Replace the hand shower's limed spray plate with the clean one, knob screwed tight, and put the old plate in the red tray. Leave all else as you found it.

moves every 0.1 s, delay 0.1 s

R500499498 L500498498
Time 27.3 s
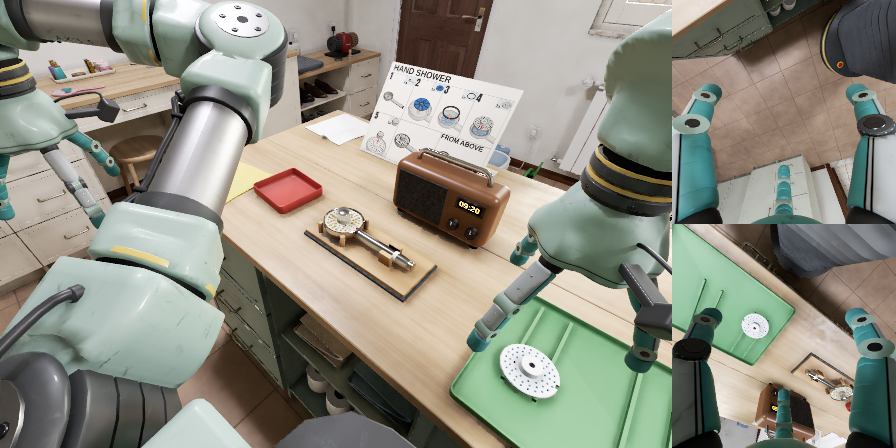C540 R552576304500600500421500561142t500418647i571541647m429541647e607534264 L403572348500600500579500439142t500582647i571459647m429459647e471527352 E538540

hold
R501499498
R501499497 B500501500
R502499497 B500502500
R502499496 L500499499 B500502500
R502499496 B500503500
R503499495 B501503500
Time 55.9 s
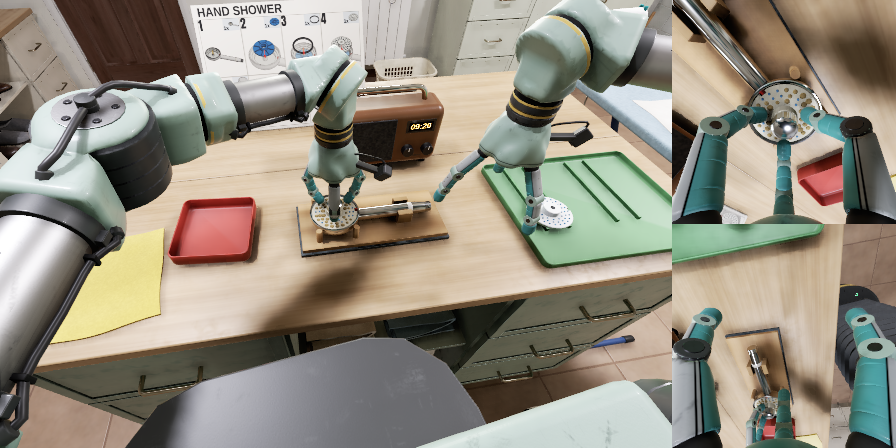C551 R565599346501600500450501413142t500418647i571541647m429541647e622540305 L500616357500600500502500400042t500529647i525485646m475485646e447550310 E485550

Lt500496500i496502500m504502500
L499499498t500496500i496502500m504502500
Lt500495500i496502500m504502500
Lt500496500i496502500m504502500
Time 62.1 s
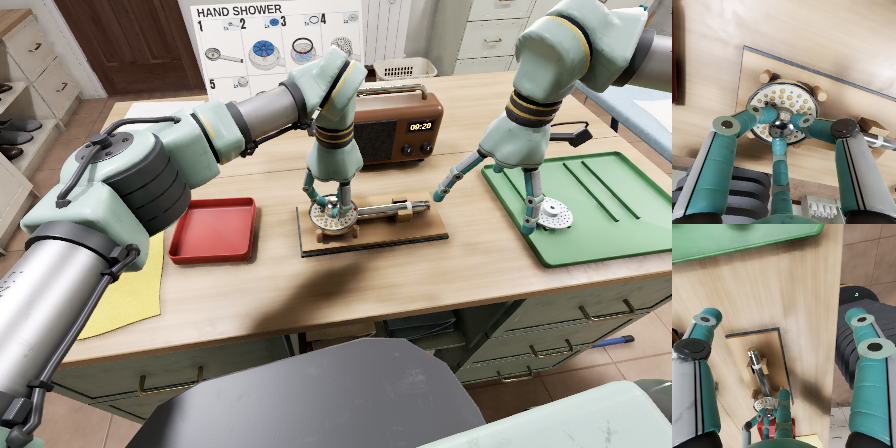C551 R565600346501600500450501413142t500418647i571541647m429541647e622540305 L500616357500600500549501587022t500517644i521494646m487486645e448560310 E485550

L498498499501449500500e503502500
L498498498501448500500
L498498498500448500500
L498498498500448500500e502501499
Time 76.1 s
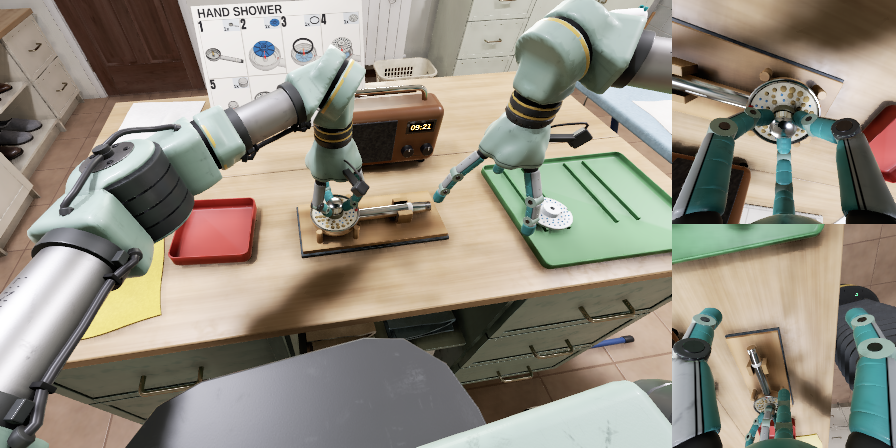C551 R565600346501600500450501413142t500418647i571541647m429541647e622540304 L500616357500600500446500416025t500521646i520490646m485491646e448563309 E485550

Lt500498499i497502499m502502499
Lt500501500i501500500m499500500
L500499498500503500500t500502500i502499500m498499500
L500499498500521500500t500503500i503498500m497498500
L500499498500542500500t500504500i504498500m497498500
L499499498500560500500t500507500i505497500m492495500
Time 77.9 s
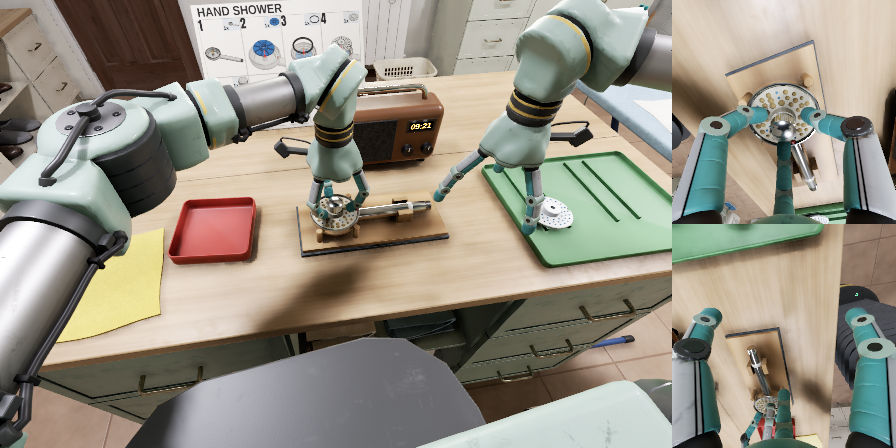C551 R565599346501600500450501413142t500418647i571541647m429541647e622540305 L500616357500600500475500597044t500530647i526485647m474485647e447552310 E485550

L499499498500574500500
L499498498500574500500e505496500
L499498499500574500500
L499498499500574499500
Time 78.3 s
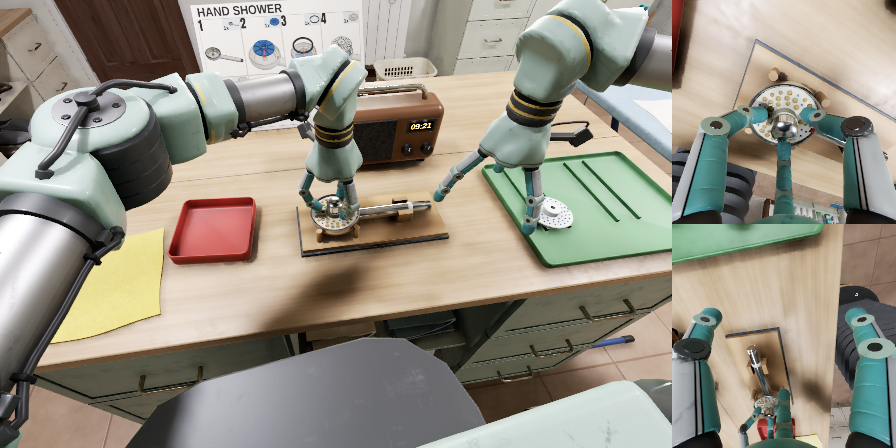C551 R565599346501600500450501413142t500418647i571541647m429541647e622540305 L500616357500600500549501587044t500530647i526485647m474485647e448549310 E485550

L499499499500574499500
L499499498500574499500
L499499498500574500500
L499498498501574500500
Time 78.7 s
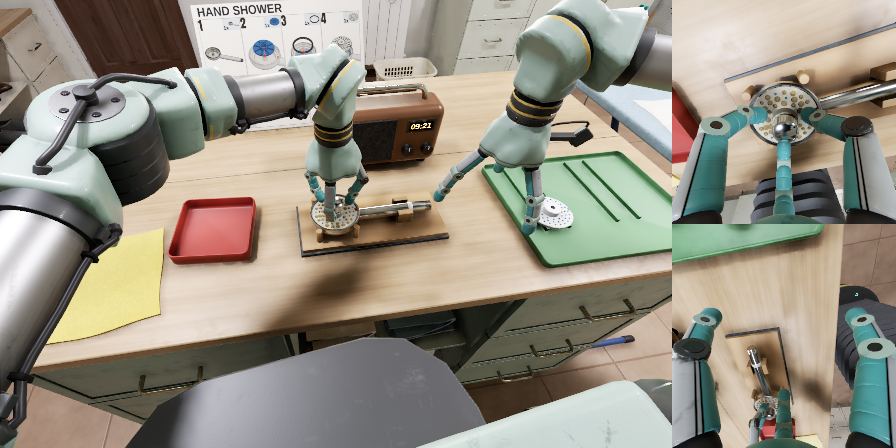C551 R565599346501600500450501413142t500418647i571541647m429541647e622540305 L500616357500600500596500529044t500530647i526485647m474485647e448548310 E485550

L499498498500574500500
L499498498500574500500
L499499498500574500500
L499499498500574500500
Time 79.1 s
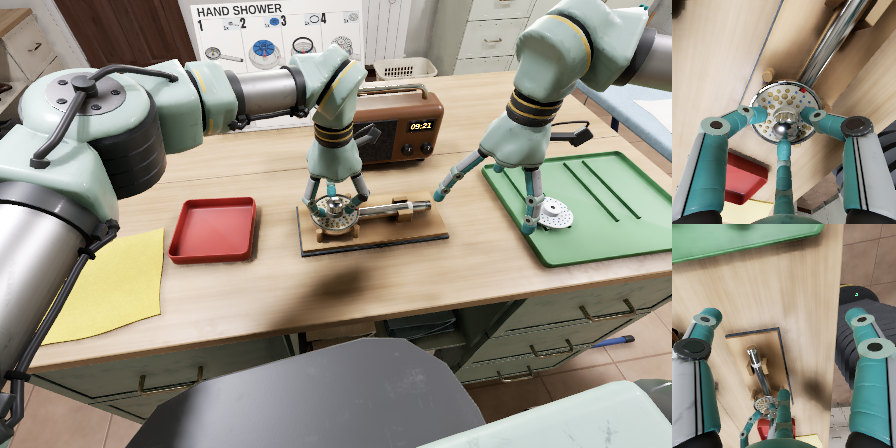C551 R565599346501600500450501413142t500418647i571541647m429541647e622540305 L500616357500600500589500454044t500530647i526485647m474485647e448545310 E485550

L499499498500574500500
L499498498500575499500
L499499499500571500500
L499499499500553500500
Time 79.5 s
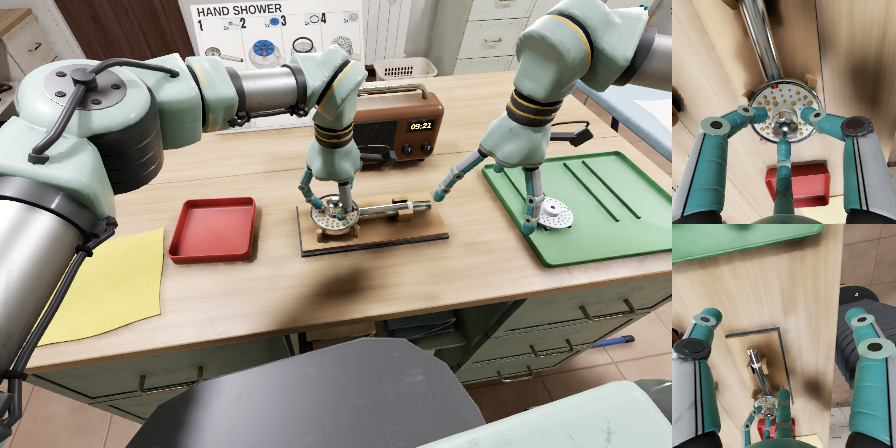C551 R565599346501600500450501413142t500418647i571541647m429541647e622540305 L500616357500600500532500405044t500530647i526485647m474485647e449543309 E485550

L499499499500532500500
hold
L499498498
hold
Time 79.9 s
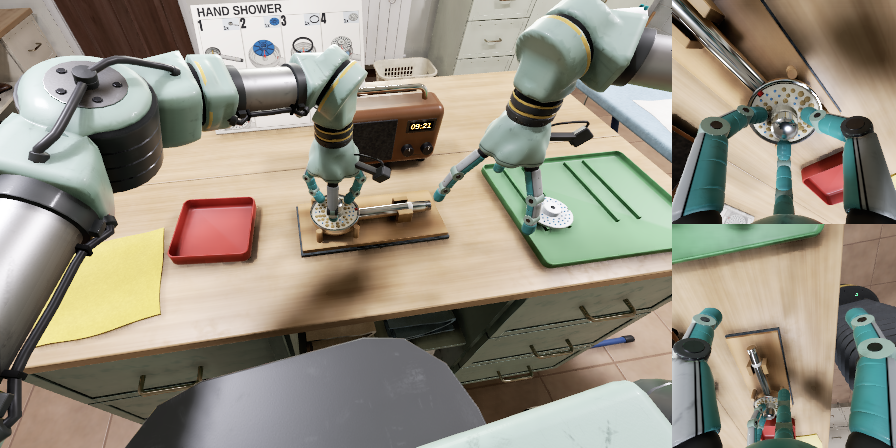C551 R565599346501600500450501413142t500418647i571541647m429541647e622540305 L500616357500600500496500400044t500530647i526485647m474485647e449543309 E485550

hold
L499498498t500496500i496502500m503502500
L499497498t500495500m504502500
Lt500495500i496502500m504502500
Lt500495500i496503500m504502500
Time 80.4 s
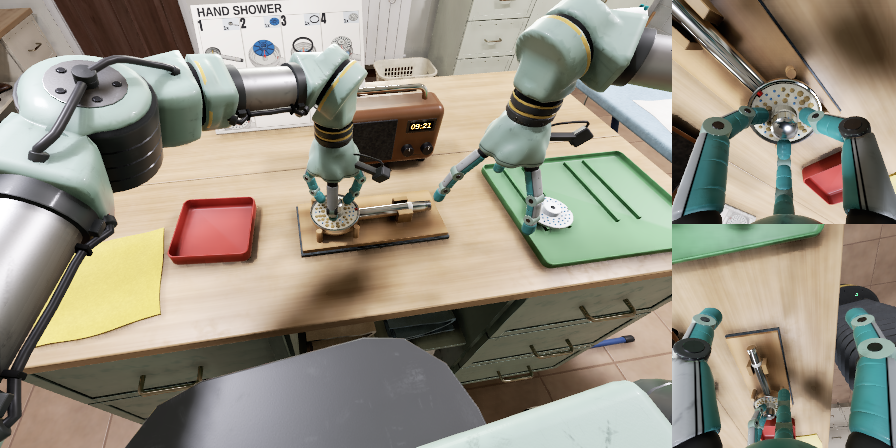C551 R565599346501600500450501413142t500418647i571541647m429541647e622540305 L500616357500600500495500400039t500527647i524486647m476486647e449543309 E485550

Lt500495500i496503500m504502500
Lt500495500i496503500m504502500
Lt500501500i496502500m504503500
L499499498500497500500t500501500i499500500m504503500
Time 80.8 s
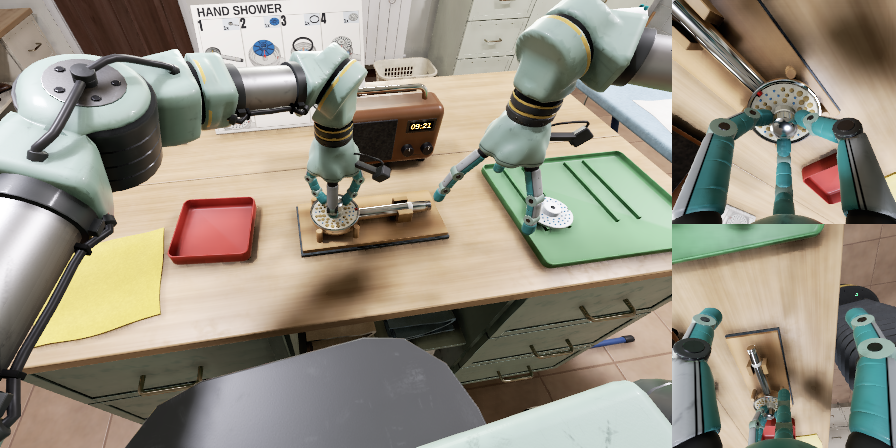C551 R565599346501600500450501413142t500418647i571541647m429541647e622540305 L500615357500600500496500400029t500522647i520489647m480488647e449542309 E485550

L499499498500479500500m504503500e502507501
L499499498500458500500t500497499i496502498m502501499
L499499498500440500500t500493497i491505496m507504496
L500499498500431500500t500493497i491505496
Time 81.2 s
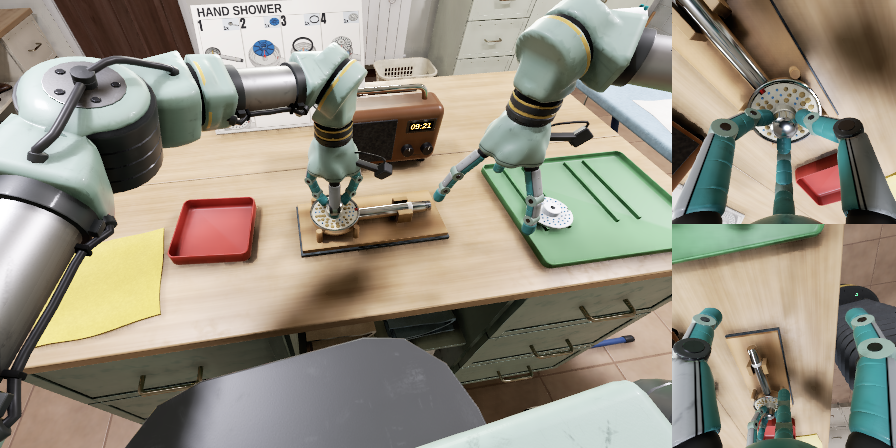C551 R565599346501600500450501413142t500418647i571541647m429541647e622540305 L500615357500600500511500401027t500523647i519489647m483490647e449543309 E485550

L500498498501427500500t500492497i490505496m508506496
L500498498501426500500t500491497i489506495m509507495
L500498498501426500500t500490496i487506494m511508494
L499498498500426500500t500489496i486507493m513509493
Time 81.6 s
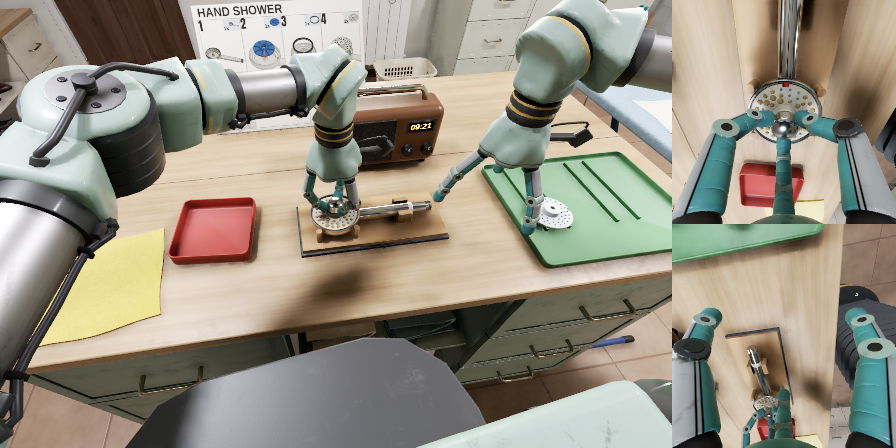C551 R565600346501600500450501413142t500418647i571541647m429541647e622540305 L500616357500600500574500433024t500522646i518490646m484490646e448545310 E485550

L499498498500426500500t500488495i484508492m514509492
L499498498500426500500t500487495i484509492m515510492e502511501
L500498499500426500500
L499498499500426500500
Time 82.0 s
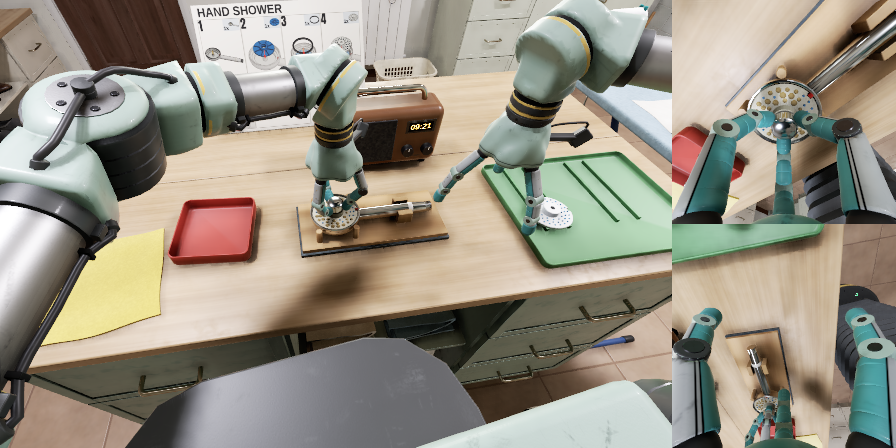C551 R565600346501600500450501413142t500418647i571541647m429541647e622540305 L500616357500600500600500503024t500521646i517490646m484490646e448546310 E485550

L499498499500425500500
L499498499501425500500
L500498499500425500500
L499498499500426500500
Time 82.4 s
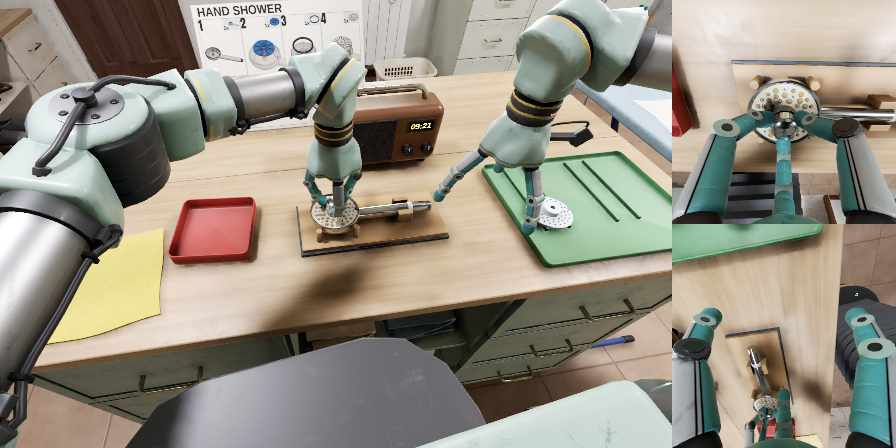C551 R565599346501600500450501413142t500418647i571541647m429541647e622540305 L500615357500600500570500572024t500521646i517490646m484490646e447549310 E485550

L499498499500426500500
L499498499500426500500
L499498499500426501500
Re498500502 L498498499500426500500e503513500
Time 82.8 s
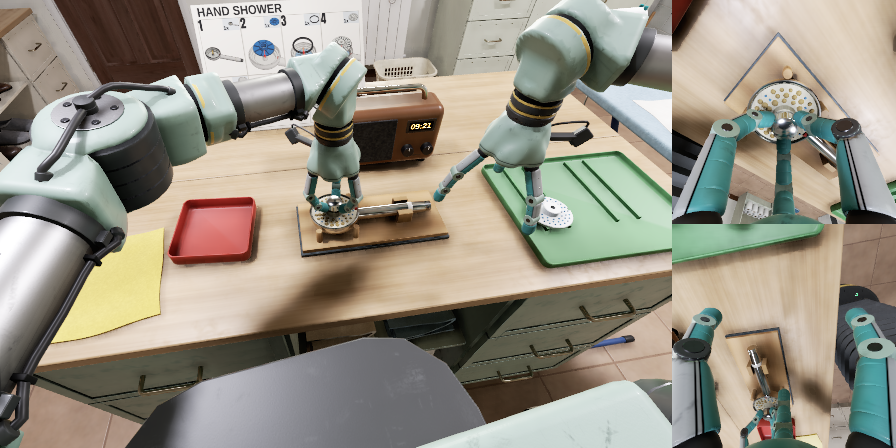C551 R565599346501600500450501413142t500418647i571541647m429541647e622540305 L500615357500600500501500600024t500521646i517490646m484490646e447550310 E485550

L498498498500426500500
L498498498500425500500
L498498498500425500500
L498498498500425500500
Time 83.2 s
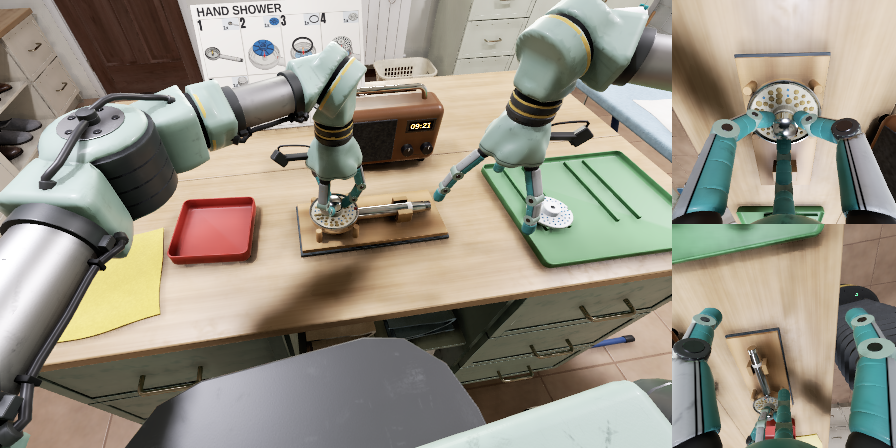C551 R565599346501600500450501413142t500418647i571541647m429541647e622540305 L500615357500600500431500573024t500521646i517490646m484490646e447554310 E485550

L498497498500426500500
L498497498500426500500
L498497498500426500500
L499497498500426500500
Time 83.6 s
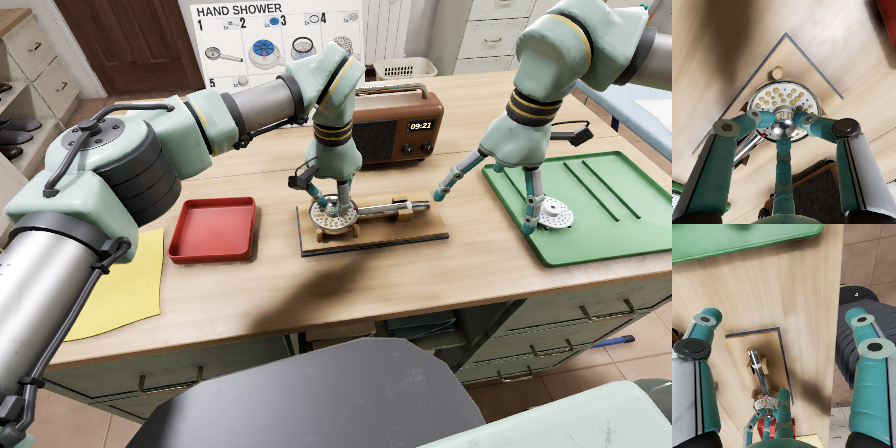C551 R565599346501600500450501413142t500418647i571541647m429541647e622540304 L500615357500600500400500504024t500521646i517489646m484490646e446557310 E485550

L499497498500426500500e506514499
L499497498500429500500
L499497498500447500500
L499498498500468500500t500489495i485507492m513510492
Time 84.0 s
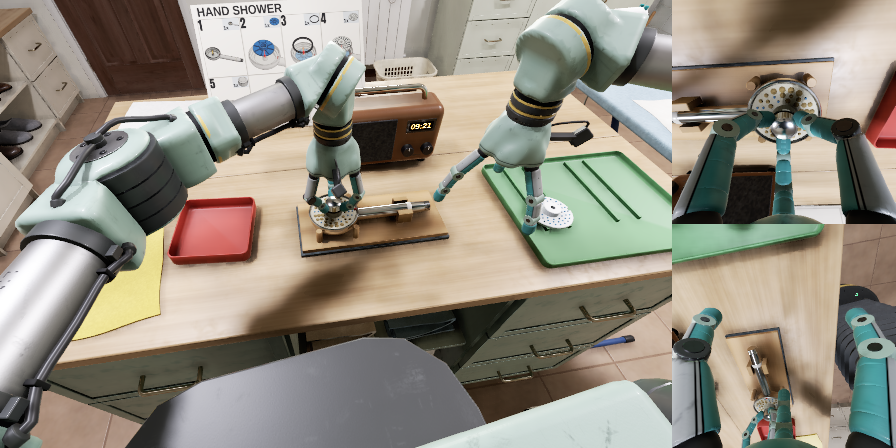C551 R565599346501600500450501413142t500418647i571541647m429541647e622540304 L500615357500600500425500434024t500521646i517490646m484490646e447560310 E485550

Lt500491495i486506493m511509493
Lt500491496i487506494m510509494
Lt500490495i486507493m512509493
Lt500488495i485508492m514510492
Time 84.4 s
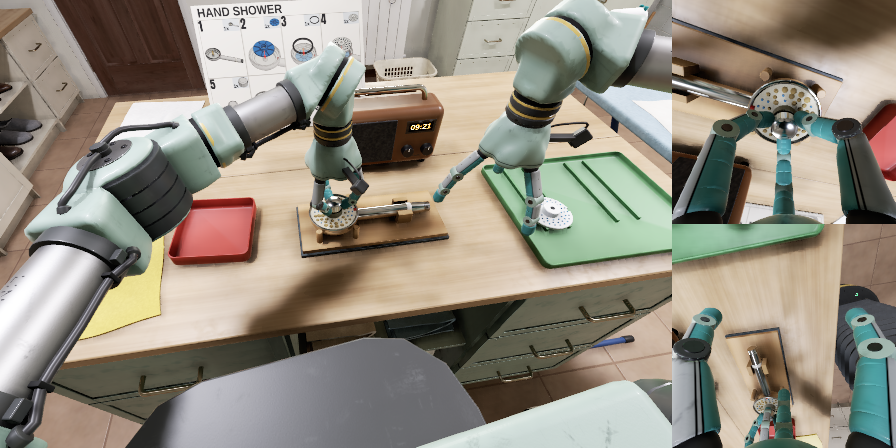C551 R565600346501600500450501413142t500418647i571541647m429541647e622540304 L500615357500600500446500416024t500521646i517489646m484491646e447562309 E485550

Lt500491496i488507494m512508494
L500499498t500497499i496502498m504503498
Lt500501500i501500500m499500500
Lt500502500i502499500m498499500
L500499498500503500500t500503500i503498500m497499500
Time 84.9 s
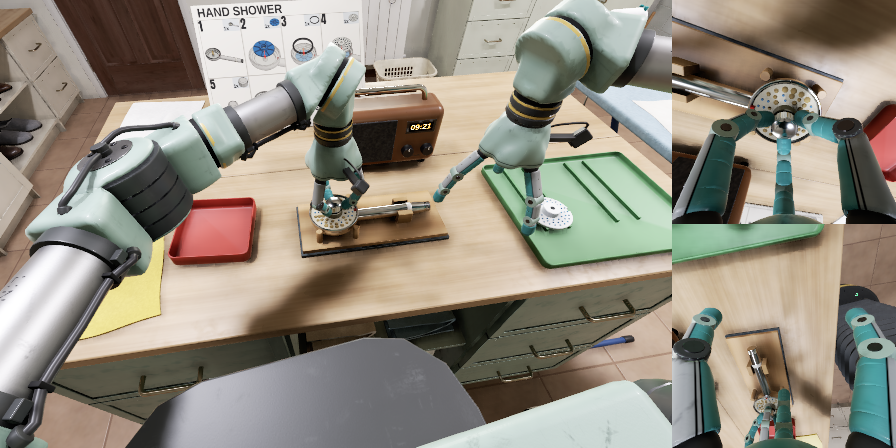C551 R565600346501600500450501413142t500418647i571541647m429541647e622540304 L500615357500600500446500416026t500522646i518489647m483490647e447562309 E485550

L500499498500521500500t500504500i503498500m497498500
L499499498500542500500t500507500i507496500m493496500
L499499498500560500500t500505500i506497500
L499498498500569500500m495497500
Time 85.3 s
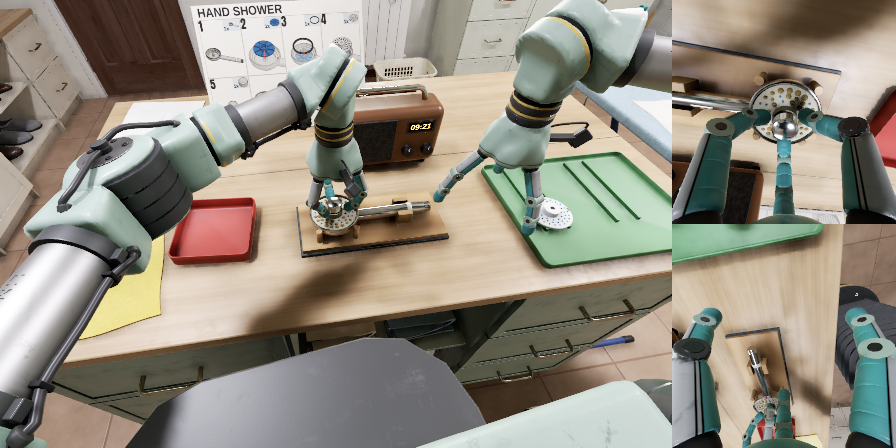C551 R565600346501600500450501413142t500418647i571541647m429541647e622540305 L500616357500600500428500430038t500528646i523486647m478487647e448562310 E485550

L499498498500572500500
L499498498500573500500i501500500
L499498499500574500500
L499499499500574500500
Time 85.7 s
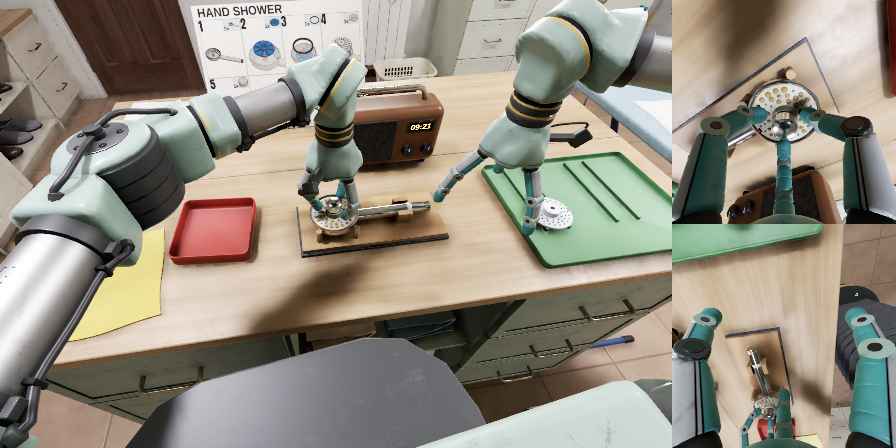C551 R565600346501600500450501413142t500418647i571541647m429541647e622540305 L500615357500600500401500488044t500530646i526484647m474485647e447557310 E485550

L499499499500574500500
L499499498500574499500e502494500
L499499498500574499500
L499498498500574499500
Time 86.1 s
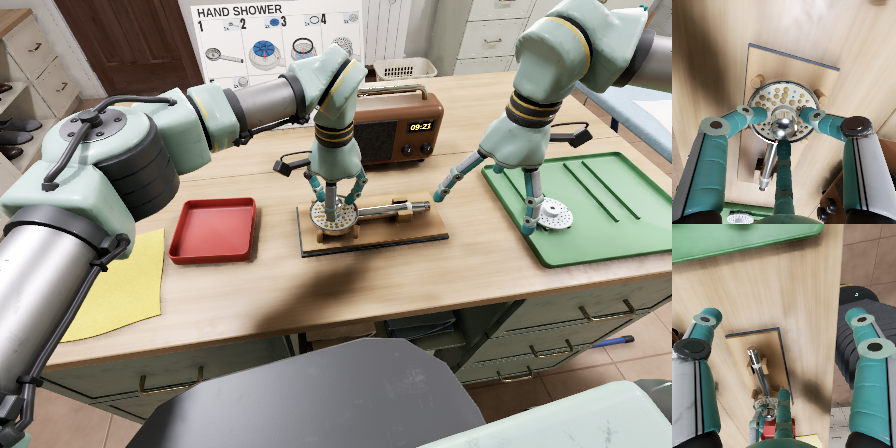C551 R565600346501600500450501413142t500418647i571541647m429541647e622540305 L500616357500600500426500567044t500530646i526485647m474485647e447554310 E485550

L499498499500574500500
L499498498500574500500
L499498498500574500500
L499498498500574500500
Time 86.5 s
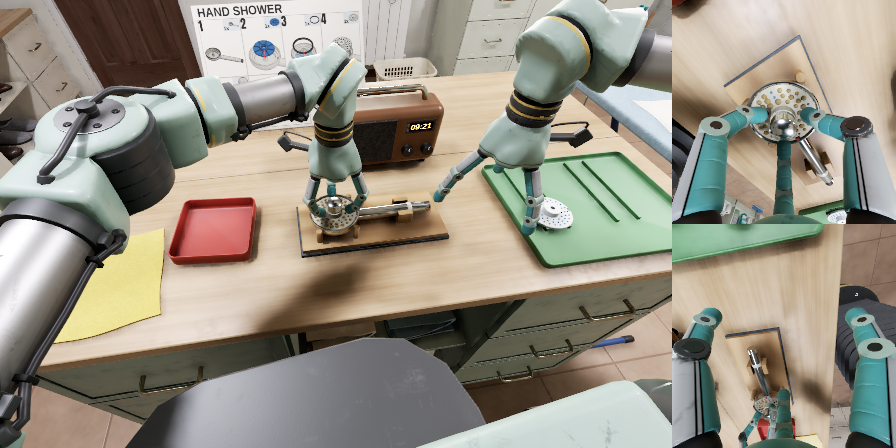C551 R565600346501600500450501413142t500418647i571541647m429541647e622540305 L500615357500600500493500600044t500530646i526485647m474485647e447551310 E485550

L499499498500574500500
L499499498500574500500
L500498499500574499500
L500499498500574499500
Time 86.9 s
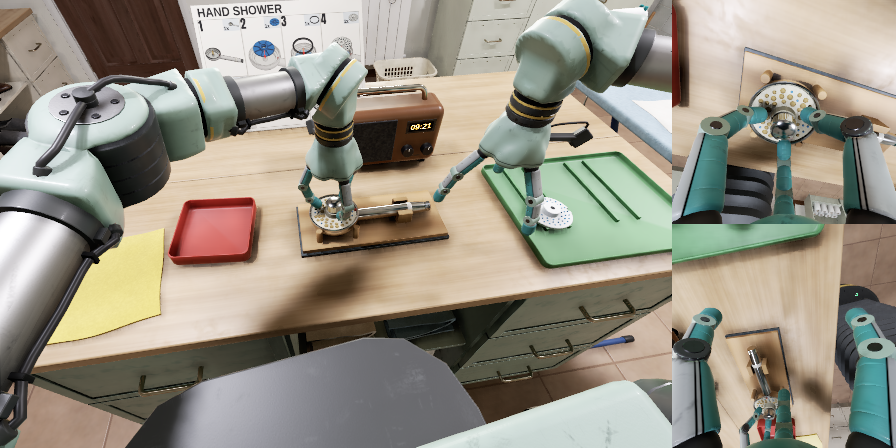C551 R565600346501600500450501413142t500418647i571541647m429541647e622540305 L500615357499600500565501576044t500530646i526485647m474485647e448548310 E485550

L500498499500574499500e504500500
L499499498500574500500
L499498498500574500500
L499499498500574500500
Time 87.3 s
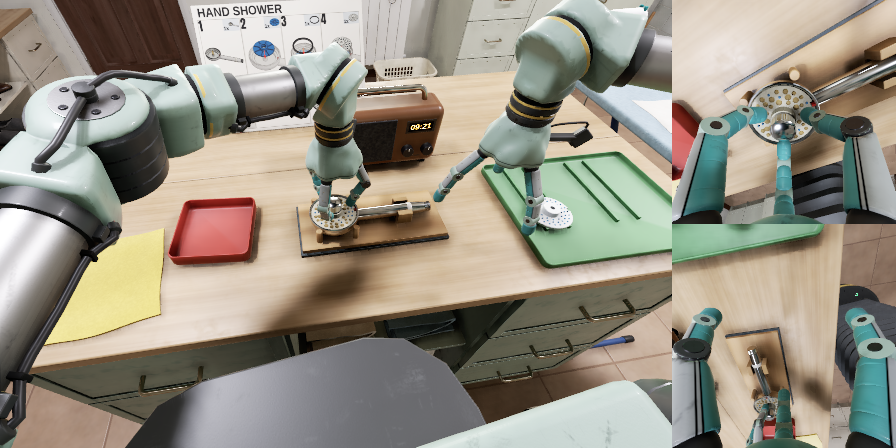C551 R565600346501600500450501413142t500418647i571541647m429541647e622540305 L500615357500600500598500520044t500530646i526485647m474485647e448547310 E485550

L499498498500575499500
L499499498500574499500
L499499498500574499500
L499499498500574500500
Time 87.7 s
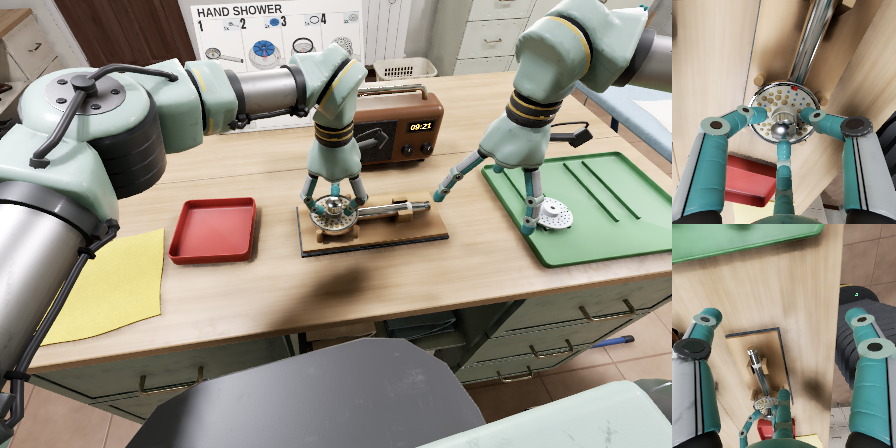C551 R565600346501600500450501413142t500418647i571541647m429541647e622540305 L500615357500600500579500438044t500530646i526485647m474485647e448545310 E485550

L498498498501574500500
L499498498500571500500
L499498499500553500500
L499499498500532500500
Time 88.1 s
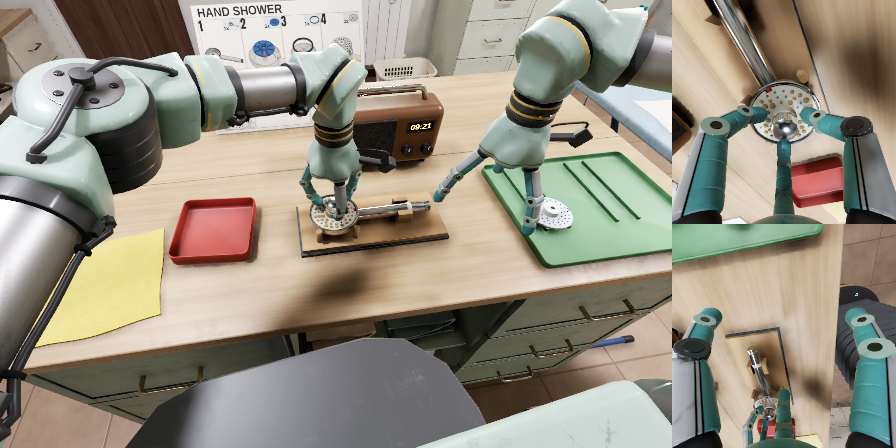C551 R565600346501600500450501413142t500418647i571541647m429541647e622540305 L500615357500600500515500401044t500530646i526485647m474485647e448543309 E485550

hold
hold
hold
hold
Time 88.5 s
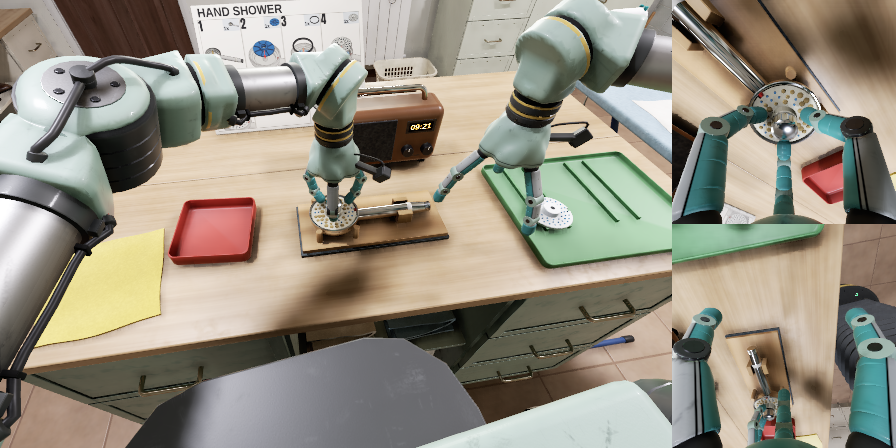C551 R565600346501600500450501413142t500418647i571541647m429541647e622540305 L500616357500600500496500400044t500530646i526485647m474485647e449543309 E485550

Lt500496500i496502500m504502500
Lt500495500i496503500
Li496503500m504503500
Lt500495500i496503500m504503500
Lt500495500i495503500m504503500
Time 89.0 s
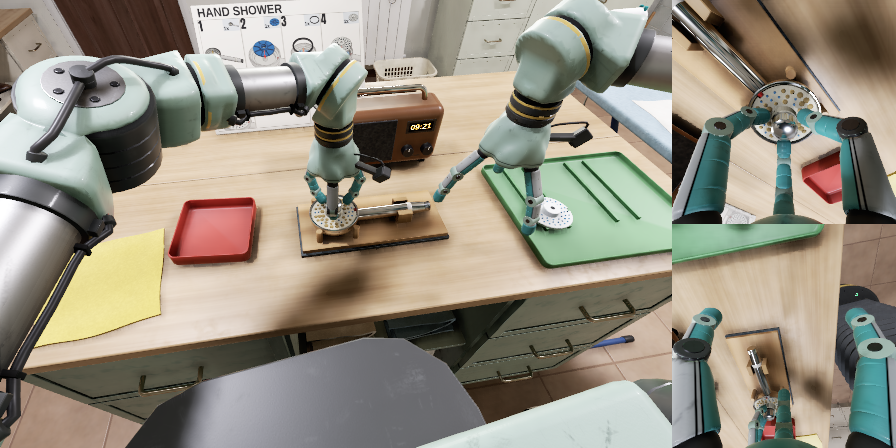C551 R565600346501600500450501413142t500418647i571541647m429541647e622540305 L500615357500600500496500400036t500525646i523487647m477487647e449543309 E485550

Lt500495500m505502500
Lt500495500i495502500m505502500
Lt500501500i495502500m501500500
Lt500497499i497502498m504502498
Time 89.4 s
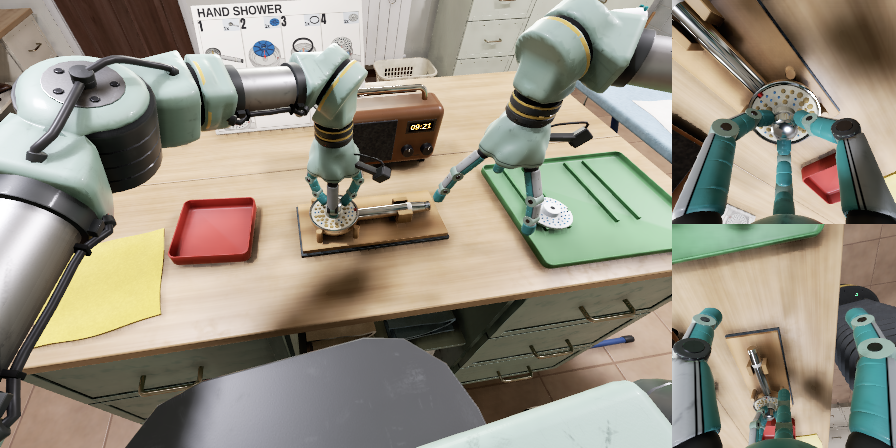C551 R565600346501600500450501413142t500418647i571541647m429541647e622540305 L500615356500600500496500400026t500521647i518489647m481489647e449543309 E485550

L499499499t500492497i491506495m510506495
Lt500489495i489507493m513508493
Lt500490496m512507494
Li489506495
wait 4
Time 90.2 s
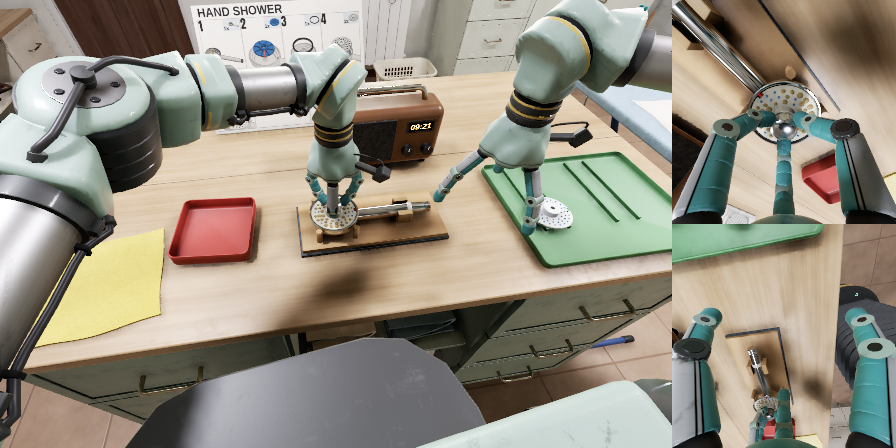C551 R565600346501600500450501413142t500418647i571541647m429541647e622540305 L500616357500600500496500400024t500520646i517490646m482490646e449543309 E485550

hold
L499498498500497500500
L499498498500479500500
L499498498500458500500
L499498498500440500500
L499498498500431500500
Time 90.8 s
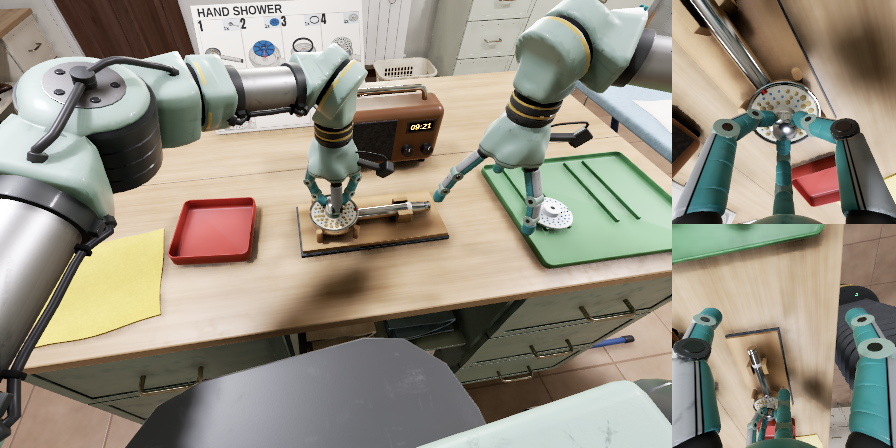C551 R565600346501600500450501413142t500418647i571541647m429541647e622540305 L500616357500600500519500402024t500520646i517491646m483489646e449543309 E485550

L499498498500428500500e501510501
L499498498500426500500t500490496i488506494m511509494
L499498498500426500500t500489495i486507493m513510493
L500497498501426500500t500488494i484508492m514511492
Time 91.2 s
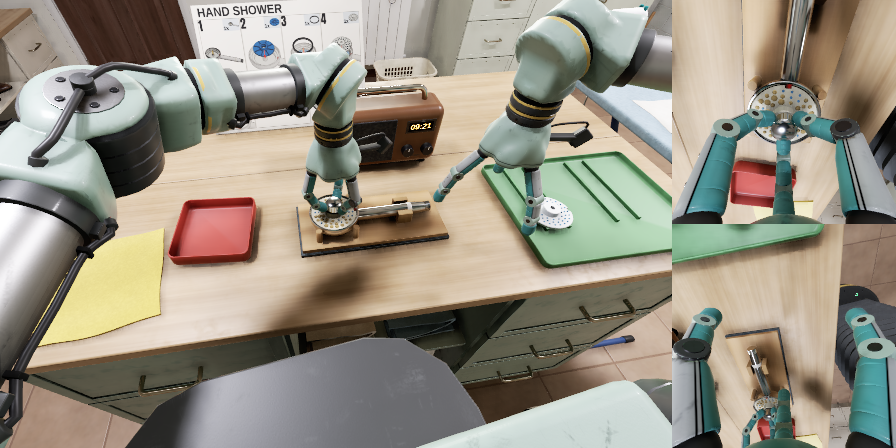C551 R565600346501600500450501413142t500418647i571541647m429541647e622540305 L500615356500600499580500440024t500520646i517491646m483489646e448545310 E485550

L500498498501426500500t500487494i484509491m515511491
L500498498501426500500
L500498498500426500500
L500498498500425500500
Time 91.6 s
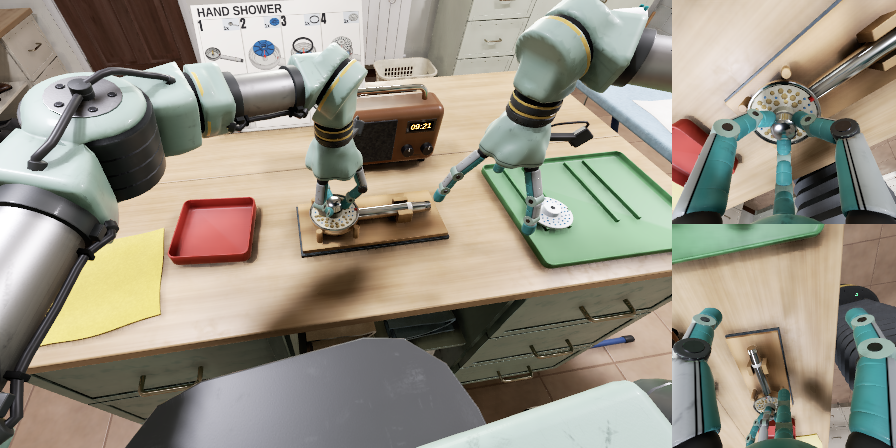C551 R565600346501600500450501413142t500418647i571541647m429541647e622540304 L500615356500600500599500512023t500520646i517491646m483490646e448546310 E485550

L500497499500425500500
L499498499500425500500
L499498499500426500500e503512501
L499498499500426500500
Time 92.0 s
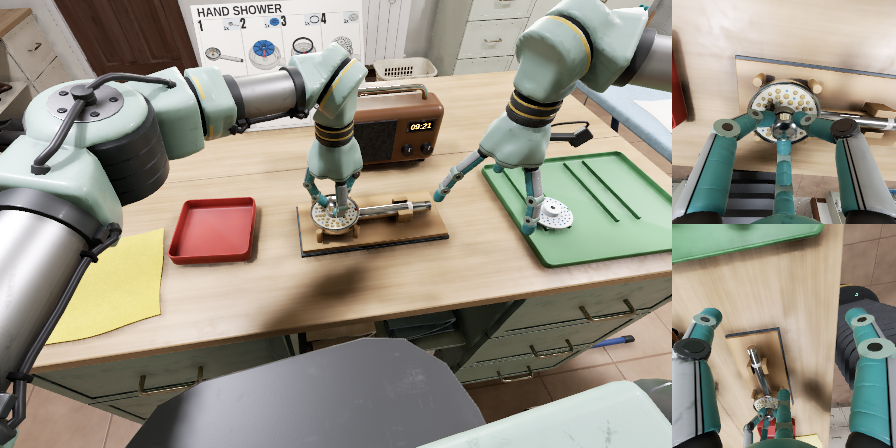C551 R565600346501600500450501413142t500418647i571541647m429541647e622540304 L500615357500600500563500578023t500520646i517491646m483490646e448548310 E485550

L499498499500426500500
L499498499500426500500
L499498498500426500500
L499498498500426500500
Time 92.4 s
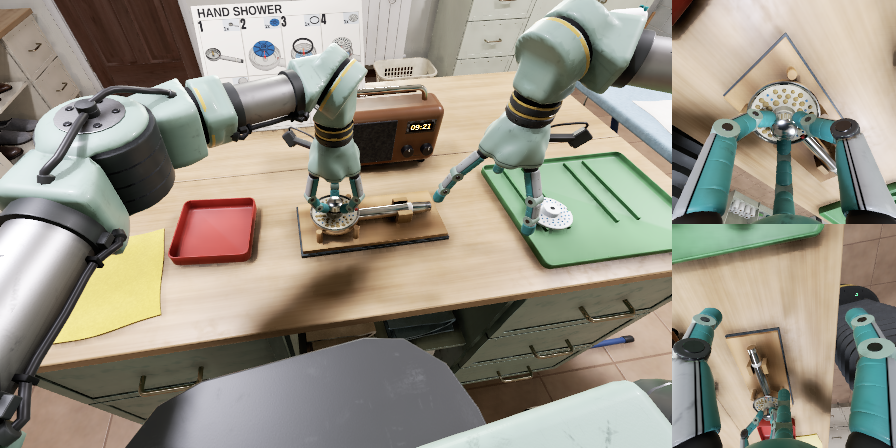C551 R565600346501600500450501413142t500418647i571541647m429541647e622540304 L500616357500600500491500600023t500520646i517491646m483490646e447551310 E485550

L499497498500425500500
L498498498500425500500
L498497498500425500500
L498497498500426500500
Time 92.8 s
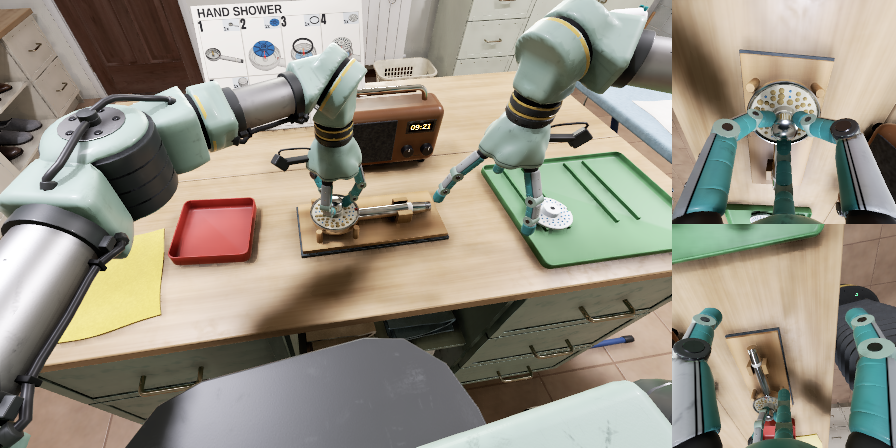C551 R565600346501600500450501413142t500418647i571541647m429541647e622540304 L500615357500600500431500572023t500520646i517491646m483490646e447553310 E485550

L499497498500426500500
L499497498500426500500e505514500
L499497498500426500500
L499497498500426500500t500488495i485507493m513510493
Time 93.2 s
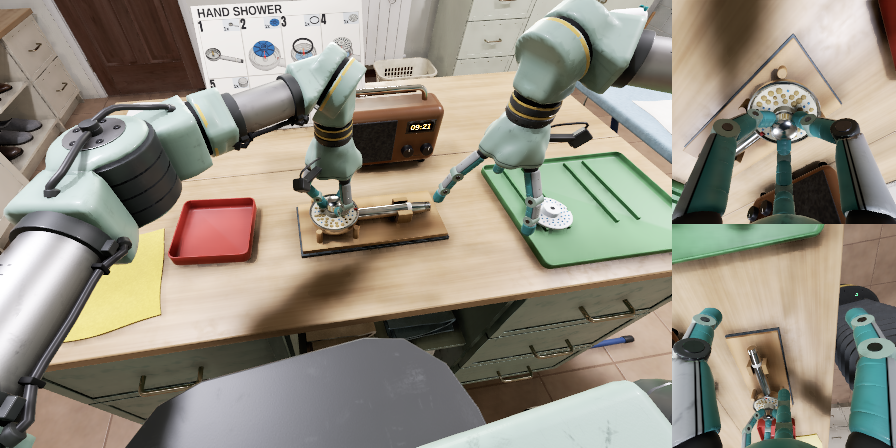C551 R565600346501600500450501413142t500418647i571541647m429541647e622540304 L500615357500600500400500495023t500520646i517491646m483490646e447556310 E485550

L499497498500426500500t500487494i484508492m515511492
L499497498500429500500t500489495i486507493m512510493
L499497498500447500500t500491496i488506494m511509494
L499498498500468500500t500489495i486507493m513510493
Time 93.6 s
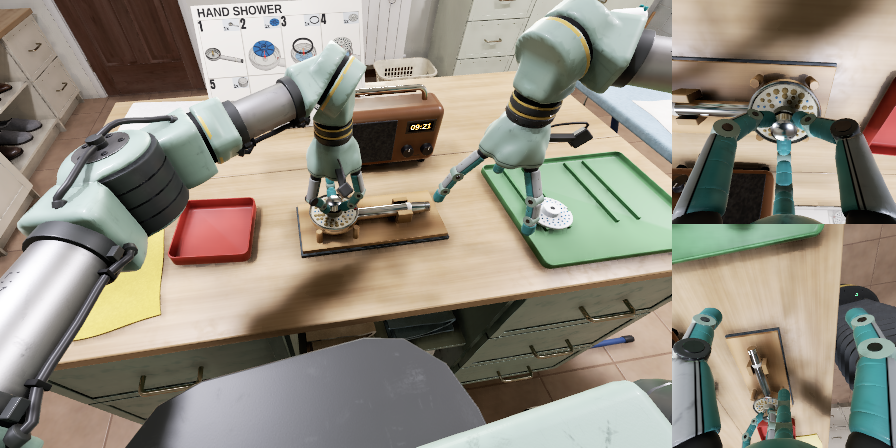C551 R565600346501600500450501413142t500418647i571541647m429541647e622540304 L500615357500600500431500428024t500520646i517490646m482490646e447560310 E485550

Lt500490496i488506494m511509494
Lt500489495i486507493m513510493
Lt500488494i485508492m514511492
Lt500487494i484509492m515511492
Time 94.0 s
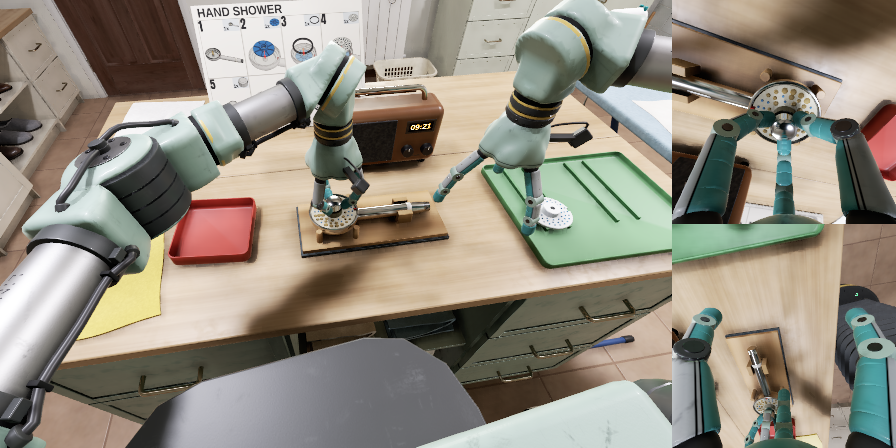C551 R565600346501600500450501413142t500418647i571541647m429541647e622540304 L500615357500600500446500416024t500520646i517490646m482490646e447561310 E485550

Lt500490496i488507494m512508494
L499499499t500497499i496502498m504503498
L499500499t500501500i501500500m499500500
Lt500502500i502499500m498499500
L500499499500503500500t500503500i502498500m497498500
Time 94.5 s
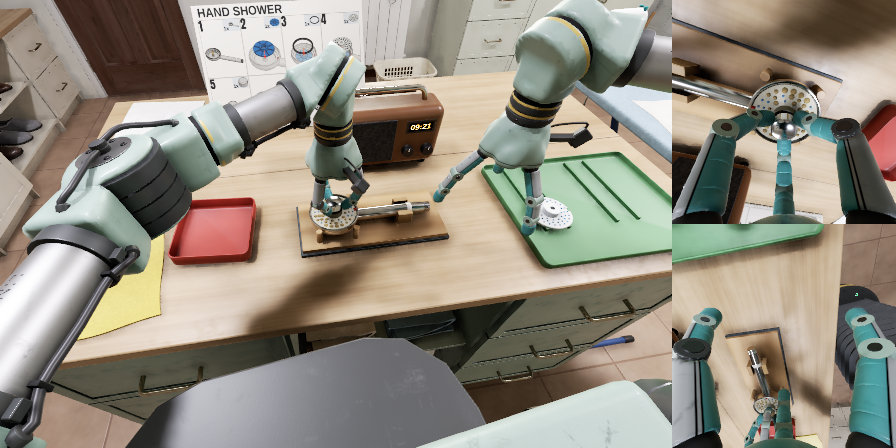C551 R565600346501600500450501413142t500418647i571541647m429541647e622540305 L500615357500600500446500416027t500522647i518490647m481489647e447561310 E485550

L500499499500521500500t500504500i503498500m496498500
L500499498500542500500t500508500i507496500m494496500
L499499498501560500500t500506500m495497500
L499498498501569500500
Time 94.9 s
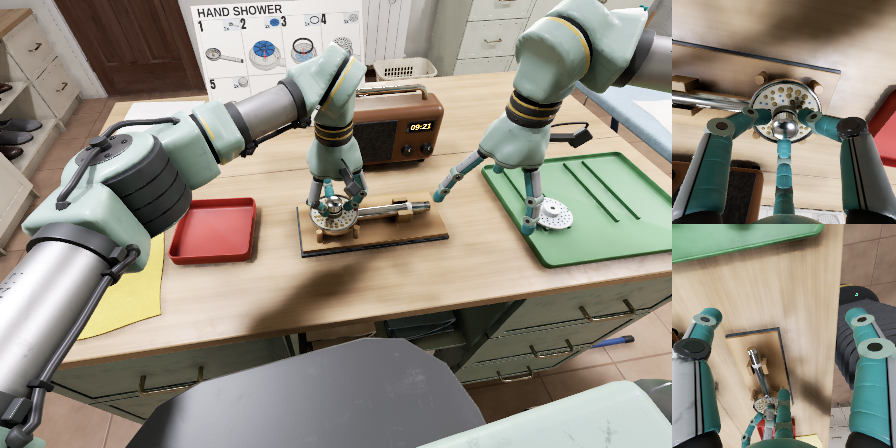C551 R565600346501600500450501413142t500418647i571541647m429541647e622540305 L500615357500600499434500425036t500526647i522488647m477487647e448561310 E485550

L499498498500572500500
L499498498500573500500
L499498498500573500500
L499499498500574500500
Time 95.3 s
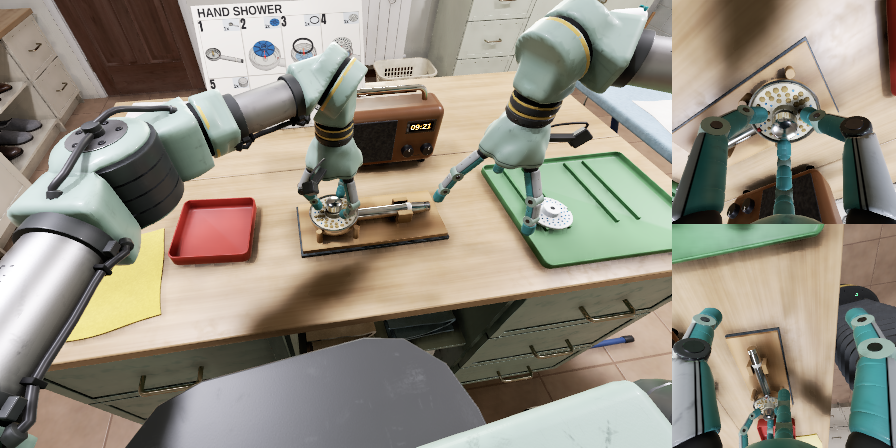C551 R565600346501600500450501413142t500418647i571541647m429541647e622540305 L500615357500600500400500497044t500530647i526485647m474485647e447557310 E485550

L499499499500574500500e504493500
L499499499500574500500
L499498499500574500500
L499498499500574500500
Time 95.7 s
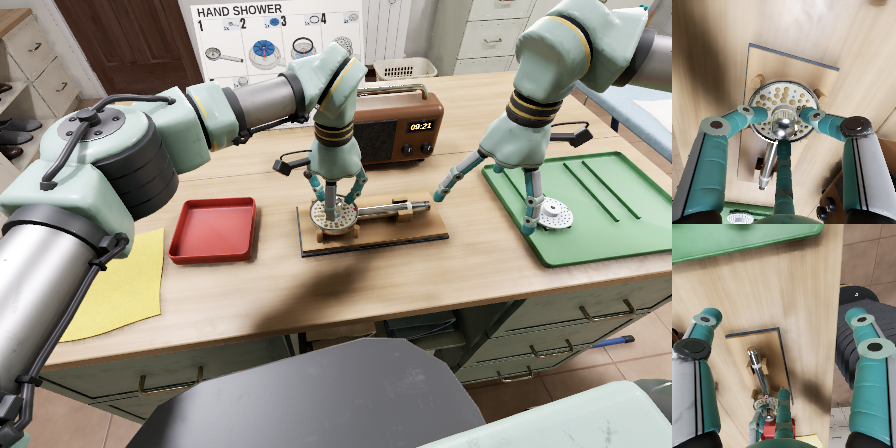C551 R565600346501600500450501413142t500418647i571541647m429541647e622540305 L500615357500600500426500567044t500530647i526485647m474485647e447554310 E485550

L499498498500574500500
L499499498500574500500
L499498498500574500500
L499499498500574500500
